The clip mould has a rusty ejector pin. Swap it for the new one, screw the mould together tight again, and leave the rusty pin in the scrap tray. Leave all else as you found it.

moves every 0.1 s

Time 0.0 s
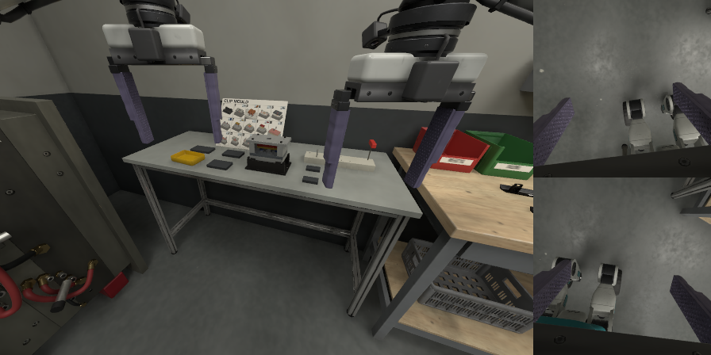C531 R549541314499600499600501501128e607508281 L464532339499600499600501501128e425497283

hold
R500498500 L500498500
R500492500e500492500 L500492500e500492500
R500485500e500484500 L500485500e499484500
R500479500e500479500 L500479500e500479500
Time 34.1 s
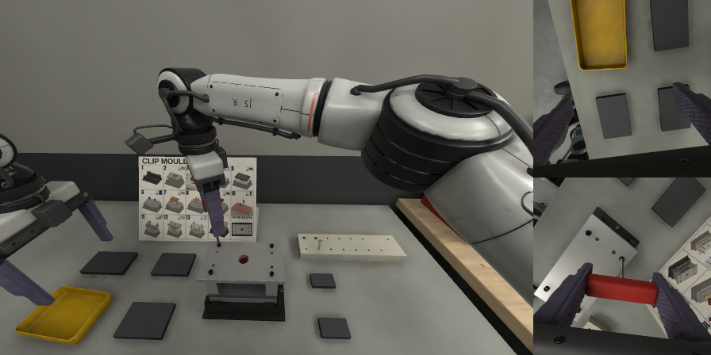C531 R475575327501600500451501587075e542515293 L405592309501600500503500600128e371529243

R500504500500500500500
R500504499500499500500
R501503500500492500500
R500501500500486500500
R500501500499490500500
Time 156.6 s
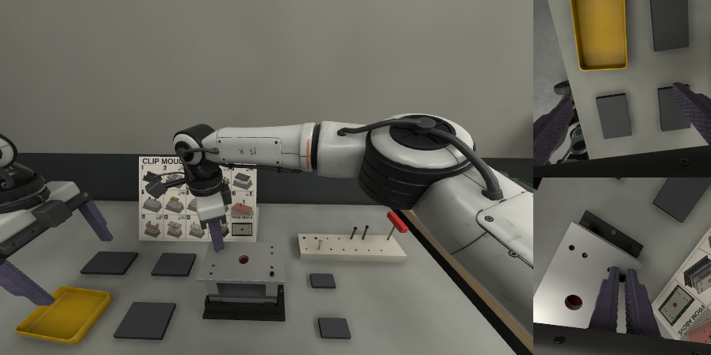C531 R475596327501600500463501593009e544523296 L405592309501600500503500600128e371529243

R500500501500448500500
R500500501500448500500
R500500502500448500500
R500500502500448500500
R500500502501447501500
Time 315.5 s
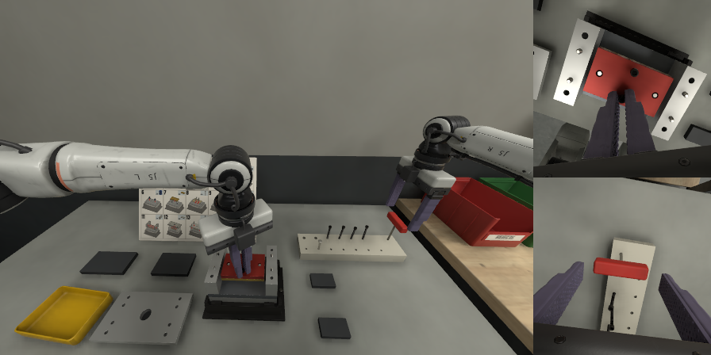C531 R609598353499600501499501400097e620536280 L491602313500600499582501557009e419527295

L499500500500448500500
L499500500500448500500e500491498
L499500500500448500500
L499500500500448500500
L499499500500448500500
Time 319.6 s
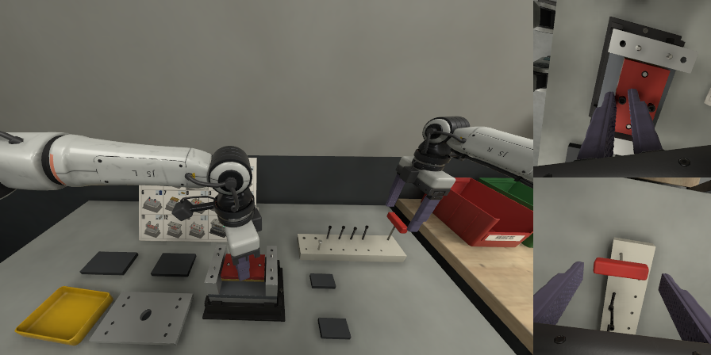C531 R609598353499600501499501400097e620536280 L491602312501600500473501596017e420523294

L500500500500552500500
L500500500500552500500
L499500500499552500500
L499500500500552500500
L500500500500552500500e501504501
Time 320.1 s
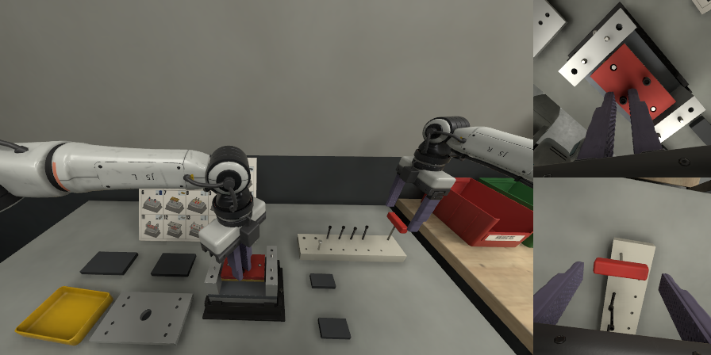C531 R609598353499600501499501400097e620536280 L490602313500600499566500575017e418527295

L501500500500552500500
L501500500500552500500
L500500500500552500500
L500500500500552501500
L500500501500552500500e501503501
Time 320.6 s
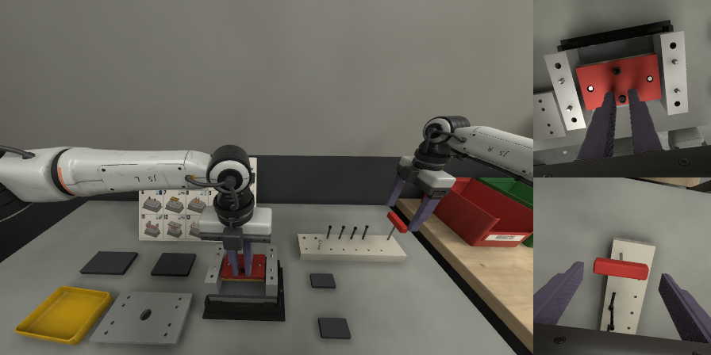C531 R609598353499600501499501400097e620536280 L492602313499600499600501495017e419530296

L500501500500553500500
L500501500500553500500
L500500499500548500500
L500500500500530500500
hold
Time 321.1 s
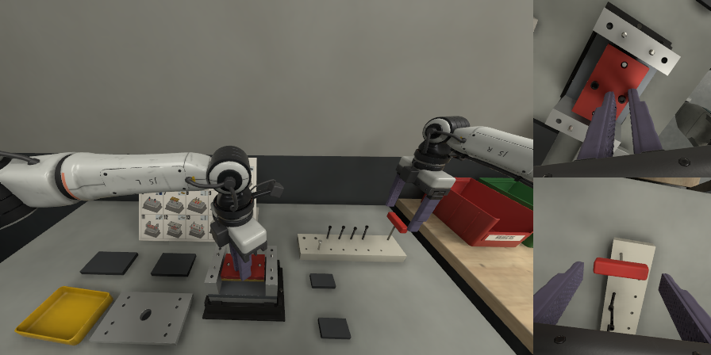C531 R609598353499600501499501400097e620536280 L492602313499600500560500420017e418533296

hold
L500500500500500500483
hold
hold
hold
L500500500501496500500
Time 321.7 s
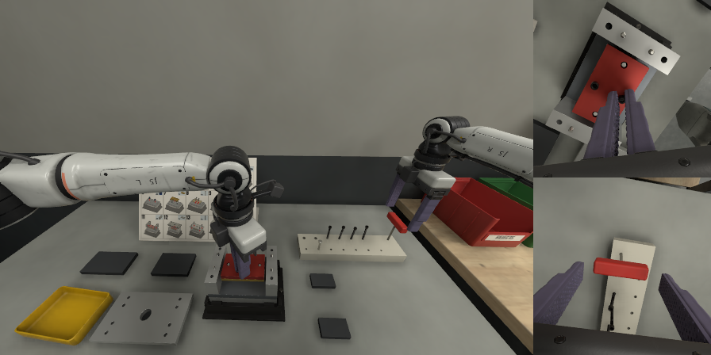C531 R609598353499600501499501400097e620536280 L492602313499600500560500420009e418533296

L500500500501477500500
L500500500500458500500e501493499
L500500500499450500500
L500499500500448500500
L499499500500448500500
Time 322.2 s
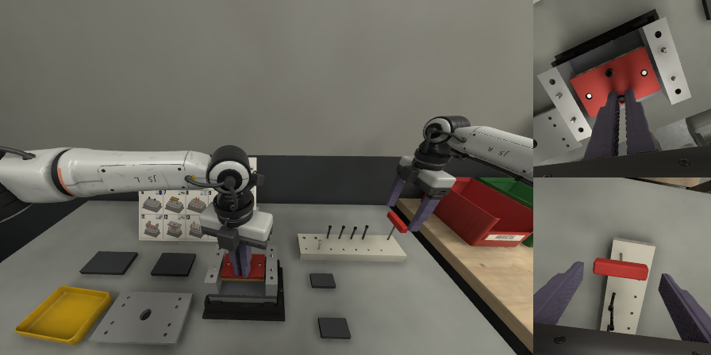C531 R609598353499600501499501400097e620536280 L492602313499600499598501481008e418530296

L499499500500448500500
L500499500500447500500e502491499
L500499500500447500500
L500499500500448500500
L499499500500448500500
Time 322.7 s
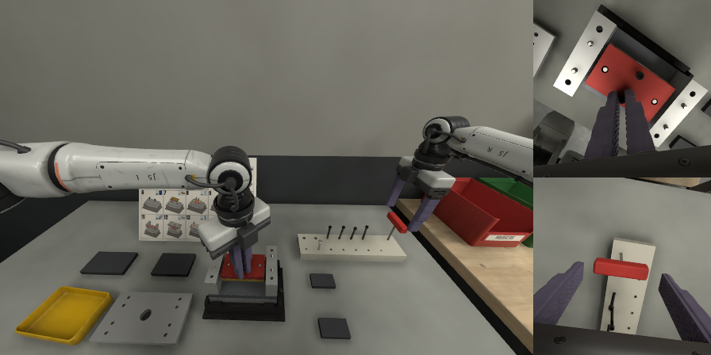C531 R609598353499600501499501400097e620536280 L491602313500600499569501572008e419527295

L499499500500448500500
L499499500500448500500e501491498
L499500500500448500500
L499500500500448500500
L499500500500448500500
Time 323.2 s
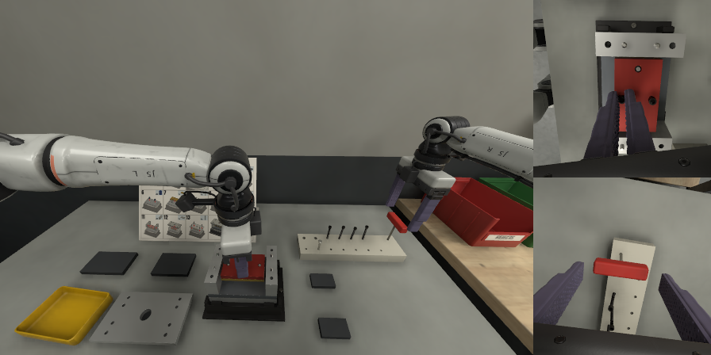C531 R609598353499600501499501400097e620536280 L491602312501600500477501597008e419523294

L499500500500448501500e503490498
L499500500500447501500
L499500500500447500500
L499500499500448500500
L499500499500448500500e503489497
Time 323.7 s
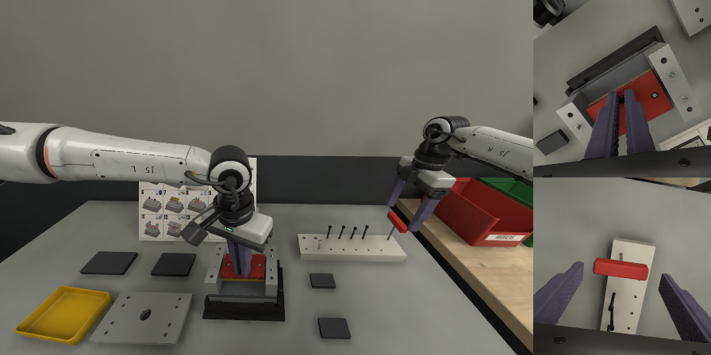C531 R609598353499600501499501400097e620536280 L492602311501600501405501532008e420519293

L499499499500448500500
L500499499500448500500
L500499499499448501500
L500499499499448500500e506488497
L500499499500448500500
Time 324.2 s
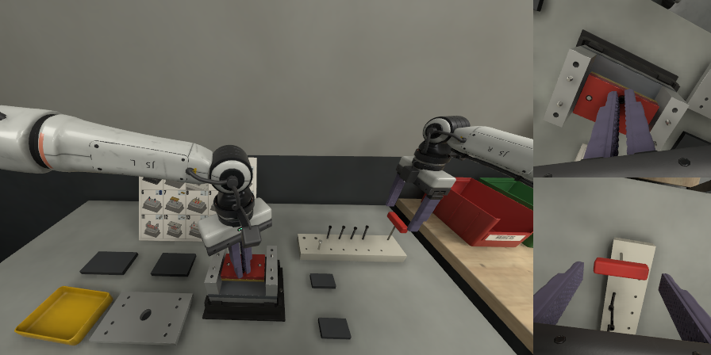C531 R609598353499600501499501400097e620536280 L492602312500600501422501438008e422513292

L500499500500448500500
L500499499500448500500
L500499499500451500515
L500499499500470500508
L500499500500490500500
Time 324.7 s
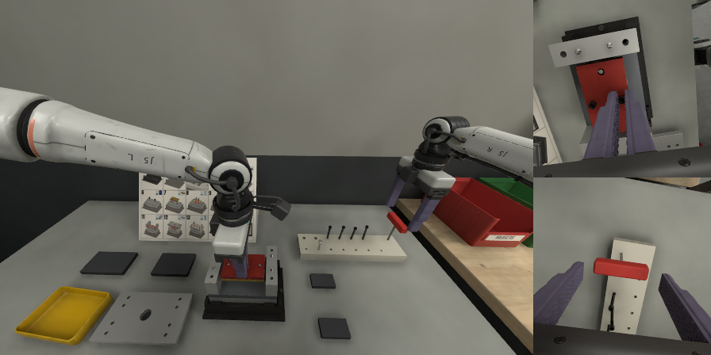C531 R609598353499600501499500400097e620536280 L493602312500600501493501400008e425508290

hold
hold
L500500500
hold
hold
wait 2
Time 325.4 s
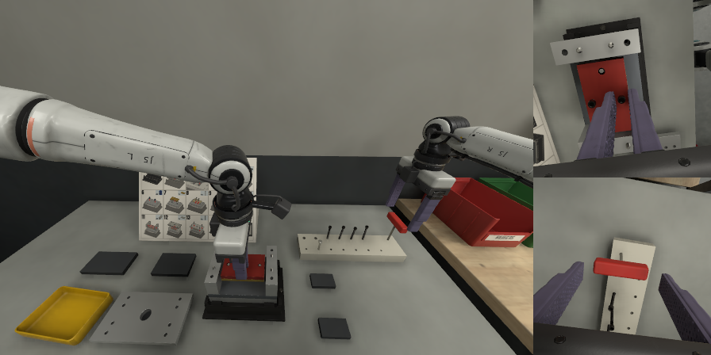C531 R609598353499600501499501400097e620536280 L493602312499600501497501400016e425508290

L500500500500522501500
L500500500500545501500
L500500500500552500500
L500500500500552500500e495510503
L500500500500552500500
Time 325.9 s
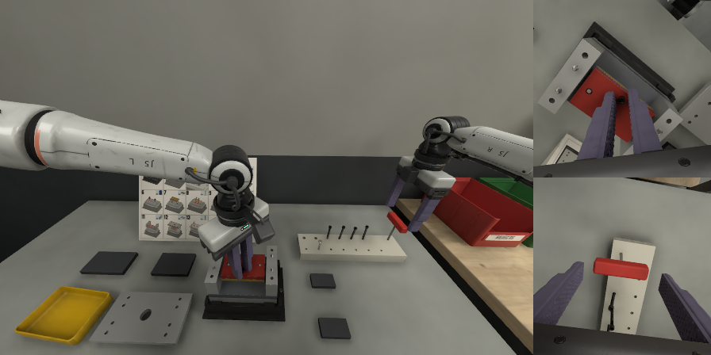C531 R609598353499600501499501400097e620536280 L493602312500600501431501428016e423512291

L500500500500553500500
L500500500499553500500
L500500500500552500500e498507502
L500500500500552500500
L500500500500553500500
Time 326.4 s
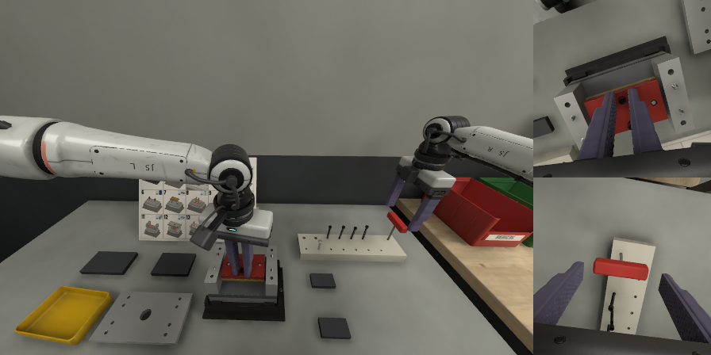C531 R609598353499600501499501400097e620536280 L491601311501600500405500530016e421517293

L500501501500552500500
L500501500500552500500
L500500500500553500500
L500500500500553500500e498506501
L500500500500552500500
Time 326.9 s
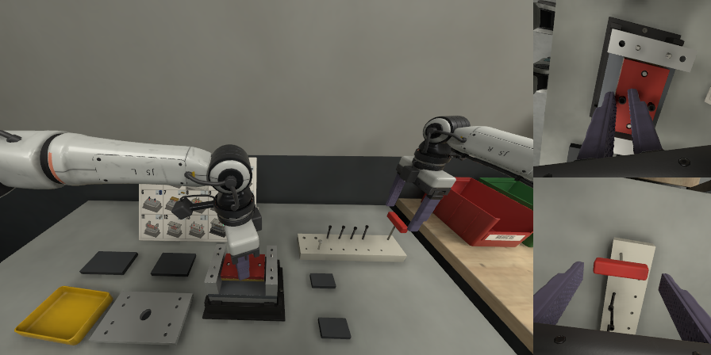C531 R609598353499600501499501400097e620536280 L491601312501600500465501594016e420522294

L500500500500552500500
L500500500500552500500
L500500500499552500500
L500500500500553500500e500504501
L500501500500553500500
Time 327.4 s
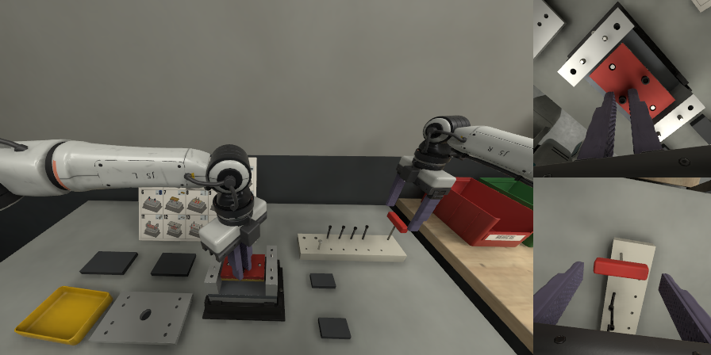C531 R609598353499600501499501400097e620536280 L491602313500600499568501573016e419527295

L500500500500552500500
L500499500500552500500
L500500500500553500500
L500500500500553500500e501503501
L500500500500552501500
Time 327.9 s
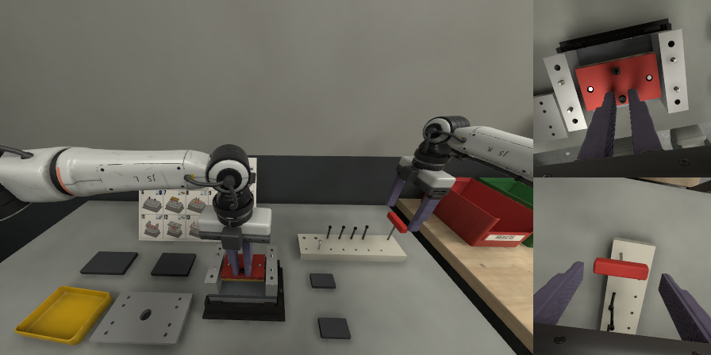C531 R609598353499600501499501400097e620536280 L492602313499600499598501482016e418530295

L500500500500552501500
L500500500500553500500
L500500500500549500500
L500501499500530500500
L501500500500510500500
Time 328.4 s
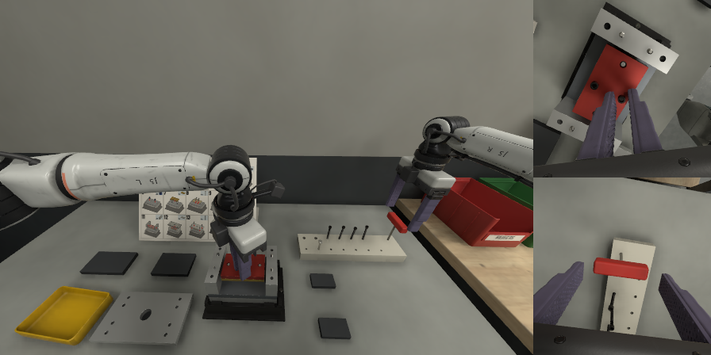C531 R609598353499600501499501400097e620536280 L492602313499600500558501418016e418533296

hold
L500500500500500500483
hold
hold
hold
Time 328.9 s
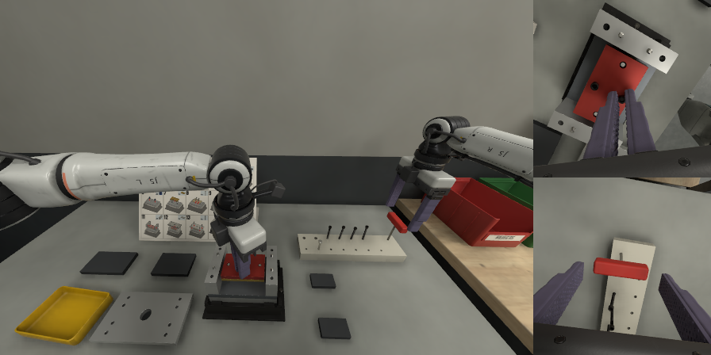C531 R609598353499600501499501400097e620536280 L492602313499600500558501418009e418533296

L500500500500496500500
L500500500500477500500e500494499
L500500500500458500500
L500500500500449500500
L500500500500448500500
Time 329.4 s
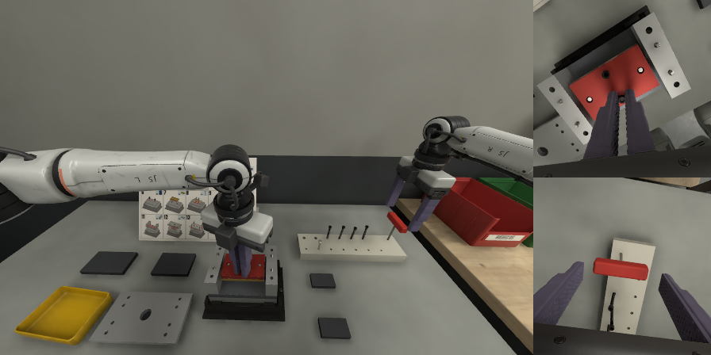C531 R609598353499600501499501400097e620536280 L492602313499600499595501469009e418531296

L500500500500448500500
L500500500500447500500e502492499
L500500500500447500500
L500500500500448500500
L499500500500448500500
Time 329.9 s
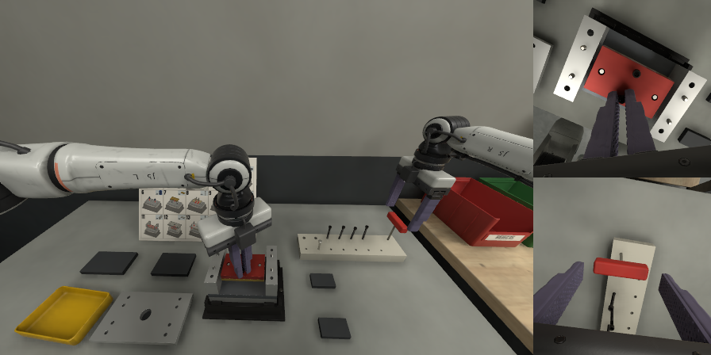C531 R609598353499600501499501400097e620536280 L491602313500600499577501563009e419528295

L499499500500447501500
L499499500500447501500e501490498
L499499500500448500500
L499499500500448500500
L499500500500447500500
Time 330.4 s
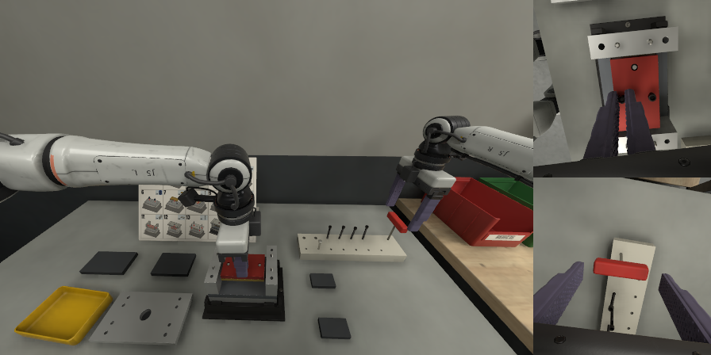C531 R609598353499600501499500400097e620536280 L491601312501600499488501599009e419524294

L499500499500447500500
L499500499500448500500e502490498
L499499499500448501500
L499499499500447501500
L499499499500447500500
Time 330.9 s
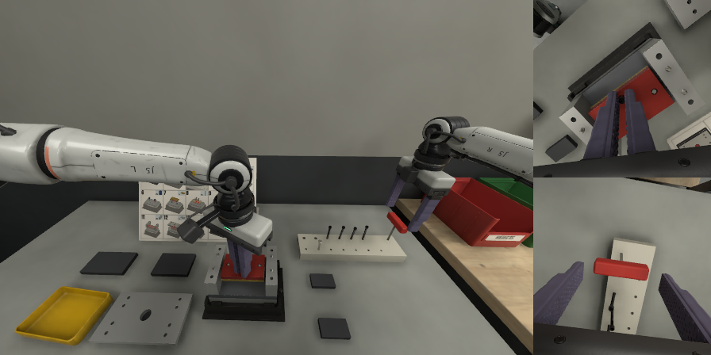C531 R609598353499600501499500400097e620536280 L491602311501600501409501542009e420520293

L499499499500448500500
L500499499500448500500e504489497
L500499499499448500500
L500499500499448500500
L500500500500447500500
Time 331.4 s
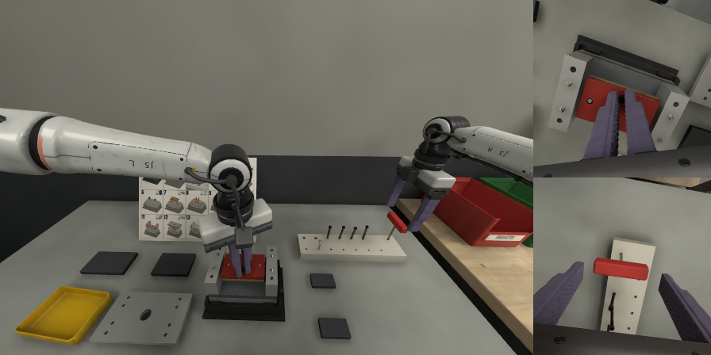C531 R609598353499600501499500400097e620536280 L492601312500600501415501447009e422515292

L500500500500447500500e506486496
L500500500500448500500
L500500500500448501500
L500500500500451501515
L500500500500470500508
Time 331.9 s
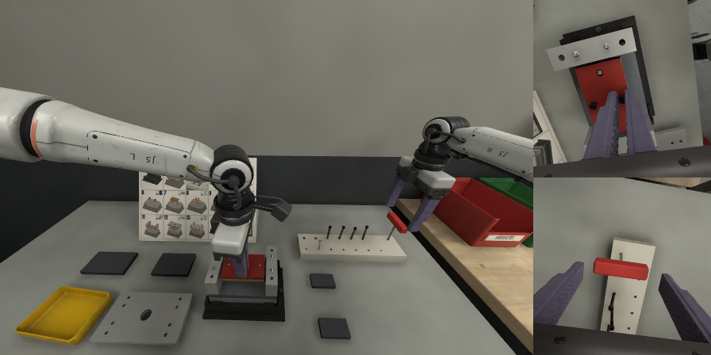C531 R609598353499600501499501400097e620536280 L493602313499600501493501400009e425508290

L500500500500490500500
hold
L500500500500500500500
hold
hold
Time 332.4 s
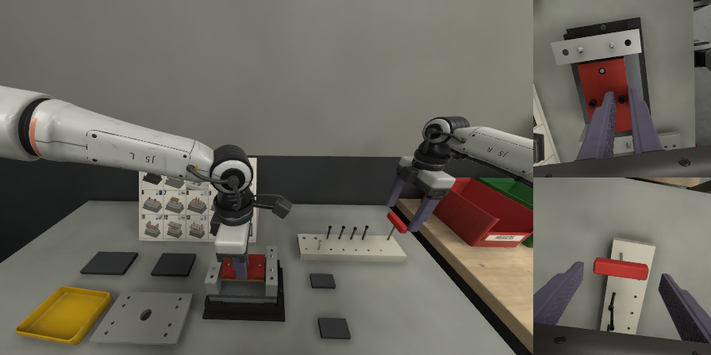C531 R609598353499600501499501400097e620536280 L493602313499600501497501400017e425508290

hold
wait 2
L500500500500522500500
L500500500500544500500
L500500500500551500500
L500500500500551500500
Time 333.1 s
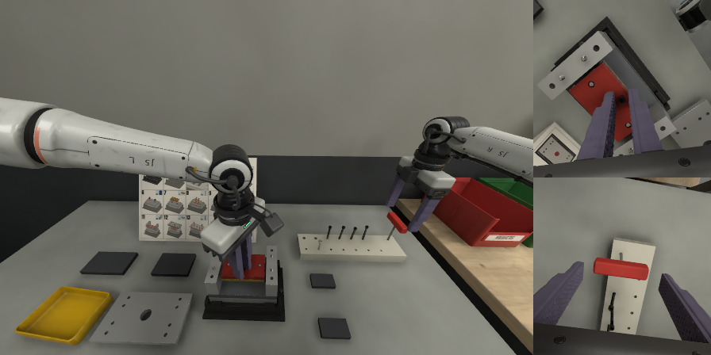C531 R609598353499600501499501400097e620536280 L493602312500600501447501415017e423511291

L500500500500552500500
L500500500500552500500
L500500500500551500500e498507502
L500500500500551500500
L500500500500551500500
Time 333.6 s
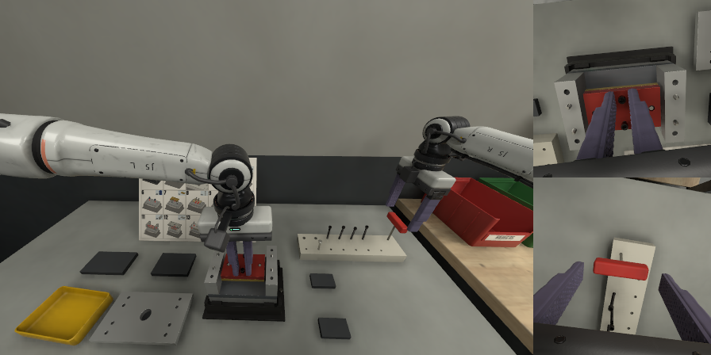C531 R609598353499600501499501400097e620536280 L492601311501600501400501507017e421517293

L499500500500552500500
L500500500500552500500
L500500500500551500500
L500500500500551500500e498506501
L500500500500552500500
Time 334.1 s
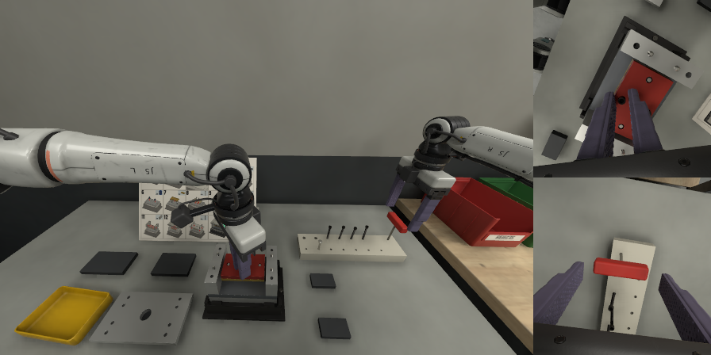C531 R609598353499600501499501400097e620536280 L491601312501600500443500582017e420522294

L500500500500552500500
L499500500500551500500
L500500500500551500500
L500501499499551500500e500504501
L500500500500552501500
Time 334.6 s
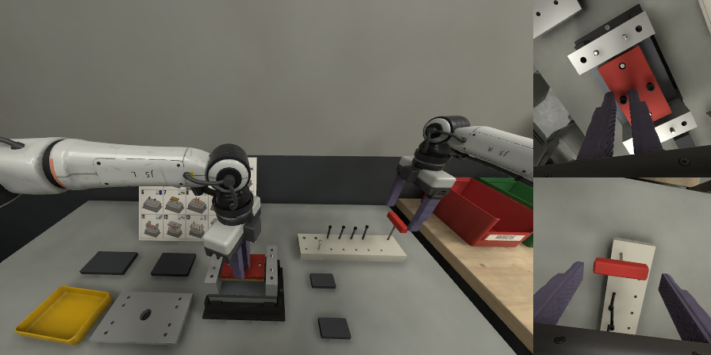C531 R609598353499600501499501400097e620536280 L490601313500600499546501589017e419526295

L500500500500552500500
L500500500500551500500
L500500501500551500500
L501500500500552500500
L501500500500552500500e501503501
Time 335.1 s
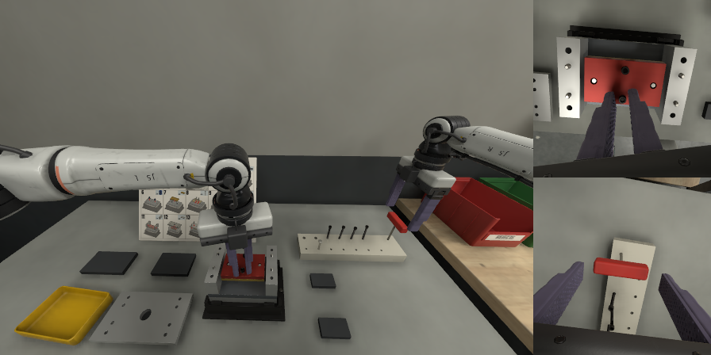C531 R609598353499600501499501400097e620536280 L491601313500600499599500510017e418530295

L500500500500551501500
L500500500500551500500
L500500500500552500500
L500500500500548500500
L500500500500529500500
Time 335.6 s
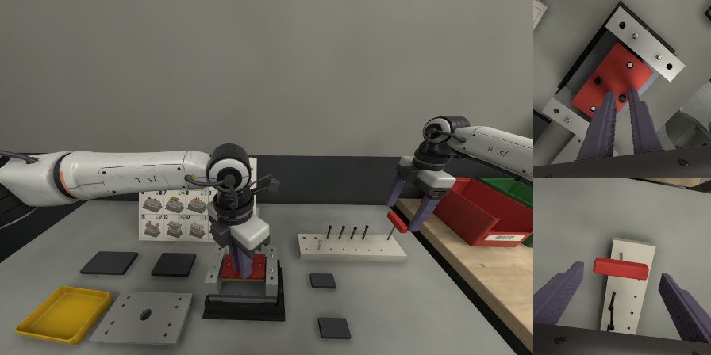C531 R609598353499600501499501400097e620536280 L492601313499600500569500427017e418532296

L500500500500510500500
hold
L500500500500500500483
hold
hold
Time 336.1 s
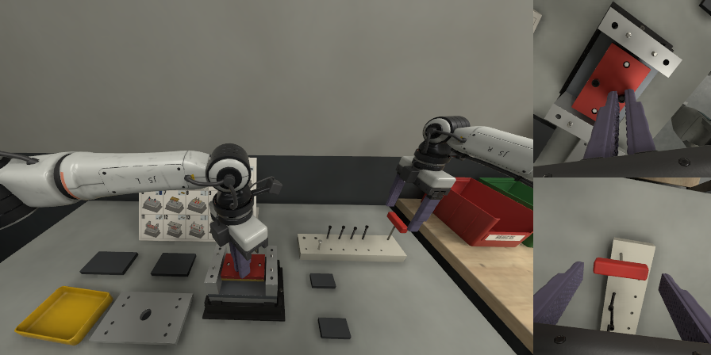C531 R609598353499600501499501400097e620536280 L492601313499600500566500425009e418533296

hold
L500500500500496500500
L500500500500478500500e500494499
L500500500500458500500
L500500500500449501500
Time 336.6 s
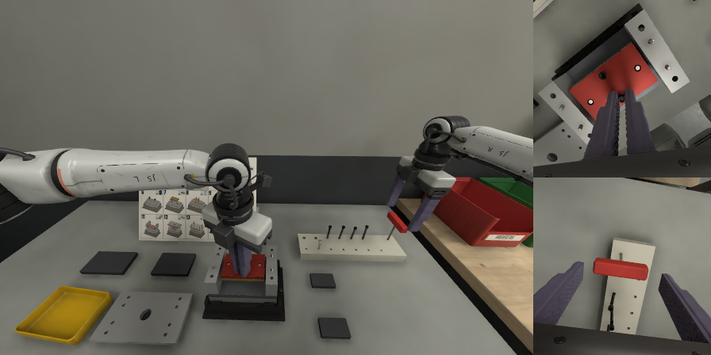C531 R609598353499600501499501400097e620536280 L492601313499600499591501459009e418531296

L500500500500448501500
L500500500500448500500
L500500500500448500500e501493499
L500500500500448500500
L499500500500448500500
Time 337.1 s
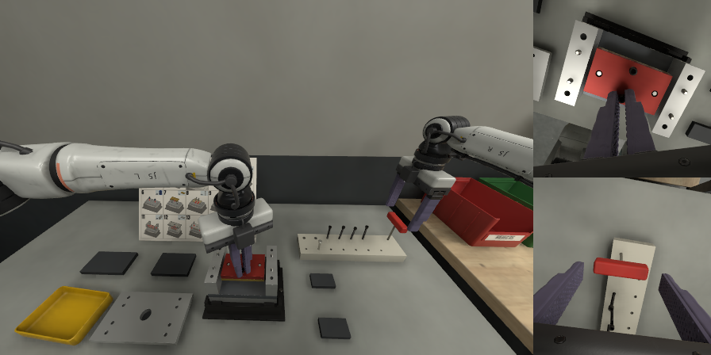C531 R609598353499600501499501400097e620536280 L491601313500600499584501555009e419528295

L499500500500448500500
L499500500500448500500
L499500500500448500500e501491498
L499501500500448501500
L499501500500448501500
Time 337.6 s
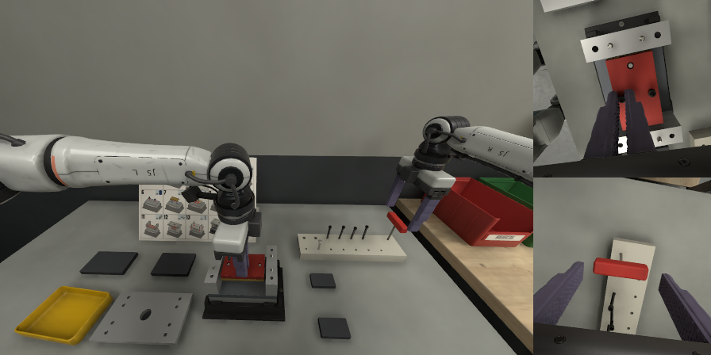C531 R609598353499600501499501400097e620536280 L491601312501600499509501600009e419524295

L499501500500448500500
L499501500500448500500
L499501500500448501500e503490498
L499501499500448501500
L499501499500448500500
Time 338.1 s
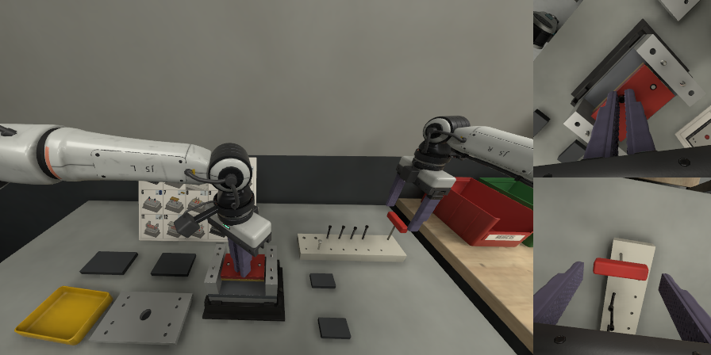C531 R609598353499600501499501400097e620536280 L491601312501600501416501554009e420520294

L499501499500448500500
L500501499500448500500
L500501499499448501500e505489498
L500501499499448500500
L500500499500448500500
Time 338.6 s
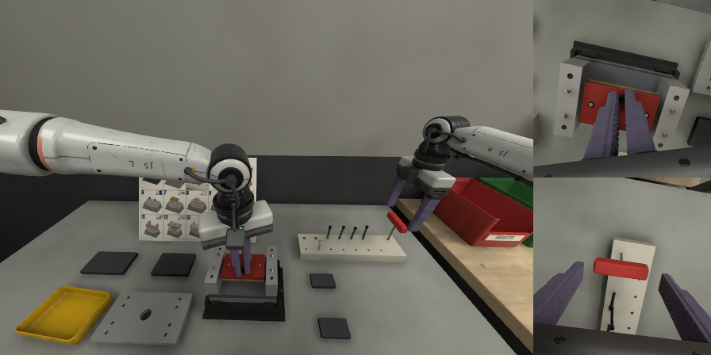C531 R609598353499600501499501400097e620536280 L492601311501600501409501458009e421515292

L500500500500449500500
L500500500499449500500e506487496
L500501500500448500500
L500501500500448501500
L500501500500452500514
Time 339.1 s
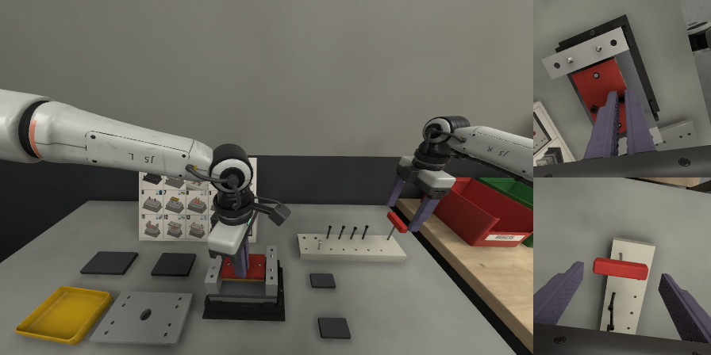C531 R609598353499600501499501400097e620536280 L493601312499600501484501401009e424509290

L500501501500470500508
L500501501500490500500
hold
L500500500500500500500
hold
hold
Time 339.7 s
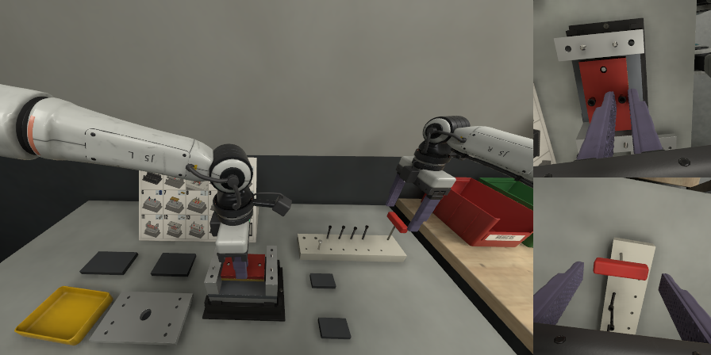C531 R609598353499600501499501400097e620536280 L493601313499600501502501400017e425507290

hold
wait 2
L500488499
L500478499500503500540
L500482501500517500540
L500492502500533500540
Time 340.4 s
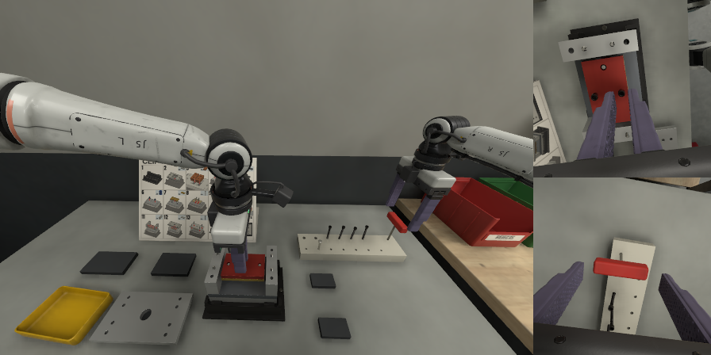C531 R609598353499600501499501400097e620536280 L493595313499600501491501400017e424506288

L500498502500541500540
L500499502500544500540
L500499502500544500536
L500500503500544500500
L499500503500545500500
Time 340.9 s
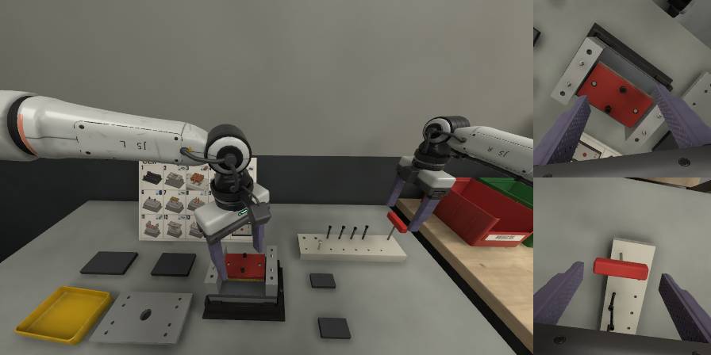C531 R609598353499600501499501400097e620536280 L492594313500600501426501432084e421512291

L499500503500545500500
L500500503500544500500
L500500502500544500500e500505502
L500500502500545500500
L500500502500545500500
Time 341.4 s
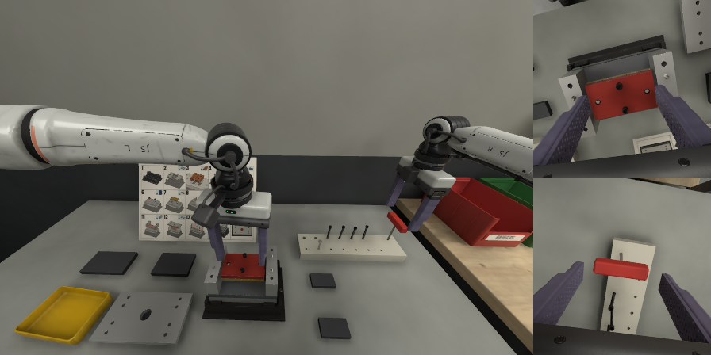C531 R609598353499600501499501400097e620536280 L491594314501600500402501520084e420516292

L500501502500544500500
L500501502500544500500
L500500502500544500500
L500500502500545500500
L500500502500545500500
